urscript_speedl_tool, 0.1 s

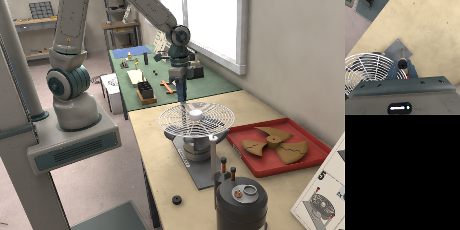R 4 384 928, 0 100 0, 38 0 93, 24. Camera 560, -4 44 90, 100 8 0

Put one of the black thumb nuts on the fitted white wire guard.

speedl(in_tool([0.000, 0.000, 0.000, 0.00, 0.00, 0.00]), a=5)
rq_move(222)
